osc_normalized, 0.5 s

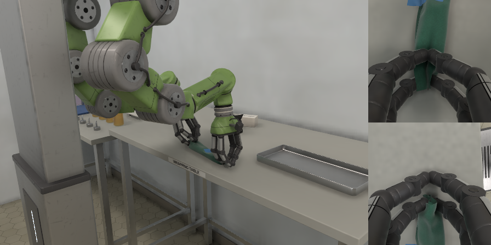R 398 -131 903, -2 -13 -99, -98 18 0, 0, tips 18 -5 147, 18 5 149, -18 7 147, -18 -8 147. L 433 99 911, -4 -57 -82, -100 7 0, 0, tips 19 3 147, 18 -8 148, -18 -11 147, -18 6 147. Base. Camera -327 -847 1321, 59 76 -27, 78 -62 -4

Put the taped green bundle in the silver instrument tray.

[0.018, -0.004, 0.058, 0.000, 0.000, 0.000, 1.00, 0.000, 0.000, 0.000, 0.000, 0.000, 0.000, 0.000, 0.000, 0.000, 0.000, 0.000, 0.000, 0.023, -0.001, 0.056, 0.000, 0.000, 0.000, 1.00, 0.000, -0.044, -0.023, 0.000, 0.060, -0.037, 0.000, 0.061, -0.036, 0.000, -0.056, -0.037, 0.000, 0.000, 0.000]
